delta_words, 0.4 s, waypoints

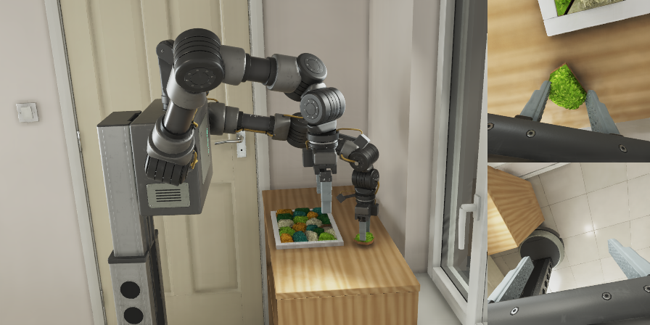R 154 462 1181, 0 100 0, -4 0 -100, 110. L 380 857 1823, 0 100 0, 41 0 91, 52. Base. Camera 895, -2 30 95, 100 5 0

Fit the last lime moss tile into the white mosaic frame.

R right 0 L left 9 up 33 away 8 cw 9 close 12
